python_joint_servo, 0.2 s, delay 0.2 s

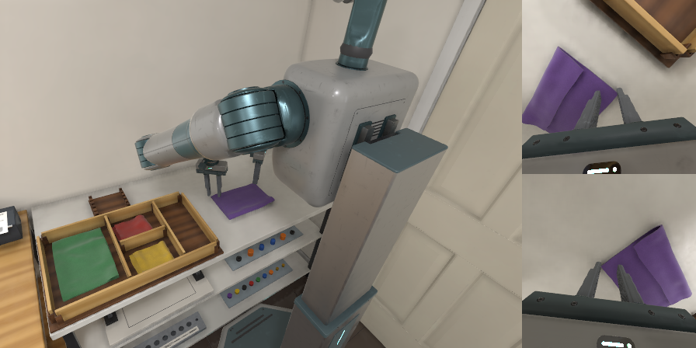R joints 76 31 -125 85 85 -46 13, 566 -219 31, -6 8 -99, -70 71 10, 37. L joints 56 13 -90 73 66 -71 17, 573 14 25, -8 -7 -99, 70 70 -10, 37. Torso joints 927. Base. Camera -319 550 855, 62 -56 -56, -60 -79 12
right.servo_j([1.324, 0.548, -2.173, 1.484, 1.490, -0.800, 0.221])
right.gripper.move(0.037)
left.servo_j([0.983, 0.234, -1.578, 1.273, 1.152, -1.247, 0.301])
left.gripper.move(0.037)
torso.move(0.927)
base.move(0.000, 0.000, 0.000)

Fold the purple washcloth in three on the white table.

right.servo_j([1.293, 0.512, -2.168, 1.408, 1.486, -0.797, 0.203])
left.servo_j([0.973, 0.197, -1.585, 1.182, 1.131, -1.224, 0.266])
